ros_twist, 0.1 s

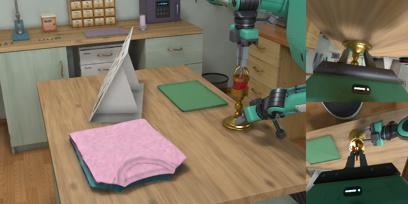R 396 251 231, 0 0 -100, -32 95 0, 15. L 381 282 33, 36 -71 -61, 89 46 0, 45. Camera 639 1604 646, 4 -92 -38, -100 -4 -2

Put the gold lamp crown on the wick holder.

right_twist: {linear: {x: 0.000, y: 0.000, z: 0.000}, angular: {x: 0.00, y: 0.00, z: 0.00}}
right_gripper: {position: 0.010}
left_twist: {linear: {x: 0.000, y: 0.000, z: 0.000}, angular: {x: 0.00, y: 0.00, z: 0.00}}
left_gripper: {position: 0.045}
